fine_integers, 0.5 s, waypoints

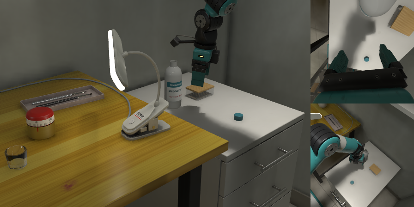R 740 -87 138, 11 1 -99, 52 -85 5, 84. Camera -65 829 588, 68 -61 -41, -67 -75 0
73965,-8662,13812,29967,8480,1623,8413

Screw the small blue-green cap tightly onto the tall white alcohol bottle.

66237,-13689,12198,23983,19890,459,5413
